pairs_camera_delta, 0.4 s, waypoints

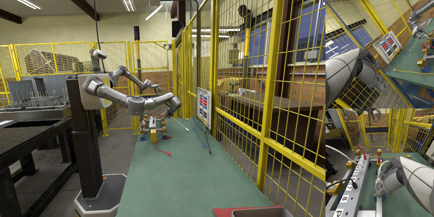R 6 91 1409, -52 79 31, 24 -21 95, 3, tips 17 36 121, 19 62 124, 7 49 67, -11 46 60. L -36 -166 1905, 42 90 -10, -67 38 63, 13, tips 16 -30 122, 18 -71 123, 7 -47 81, -10 -44 71. Base. Camera 1369, -4 -97 -22

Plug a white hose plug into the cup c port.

R: position x=+0 y=+0 z=+0 grip=-3 thumb thumb_x=+1 thumb_y=+6 thumb_z=-2 index index_x=+1 index_y=-5 index_z=-2 middle middle_x=+0 middle_y=+0 middle_z=+0 ring ring_x=+0 ring_y=+0 ring_z=+0 | L: position x=+0 y=+0 z=+0 rotation rx=+0.1 ry=+0.0 rz=+0.0 grip=-1 thumb thumb_x=+1 thumb_y=+0 thumb_z=+0 index index_x=+0 index_y=+0 index_z=+0 middle middle_x=+0 middle_y=+0 middle_z=+0 ring ring_x=+0 ring_y=+0 ring_z=+0
